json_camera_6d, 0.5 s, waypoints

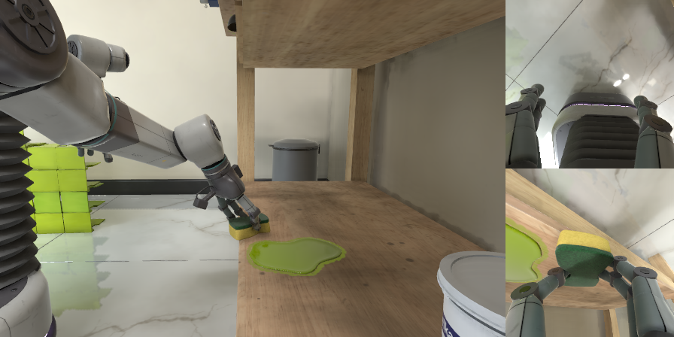R -17 123 705, 38 79 49, -67 -13 73, 39, tips 0 -35 146, 12 23 147, -12 18 147. L -389 -38 741, 0 98 18, 73 13 -67, 126, tips 0 75 145, 12 -74 147, -12 -74 147. Camera 278, 0 -98 -18
{"right": {"position": [-0.017, 0.123, 0.705], "rotation": [-0.645, 0.599, -0.474, -0.665, -0.135, 0.734], "gripper": 0.039, "thumb": [0.000, -0.035, 0.146], "index": [0.012, 0.023, 0.147], "middle": [-0.012, 0.018, 0.147]}, "left": {"position": [-0.389, -0.038, 0.741], "rotation": [0.685, -0.133, 0.716, 0.729, 0.126, -0.673], "gripper": 0.126, "thumb": [0.000, 0.075, 0.145], "index": [0.012, -0.074, 0.147], "middle": [-0.012, -0.074, 0.147]}}

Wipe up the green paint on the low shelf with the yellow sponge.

{"right": {"position": [-0.018, 0.125, 0.705], "rotation": [-0.648, 0.597, -0.473, -0.664, -0.139, 0.734], "gripper": 0.024, "thumb": [0.000, -0.024, 0.144], "index": [0.012, 0.016, 0.145], "middle": [-0.012, 0.013, 0.145]}, "left": {"position": [-0.389, -0.038, 0.741], "rotation": [0.685, -0.132, 0.716, 0.728, 0.128, -0.673], "gripper": 0.126, "thumb": [0.000, 0.075, 0.145], "index": [0.012, -0.074, 0.147], "middle": [-0.012, -0.074, 0.147]}}
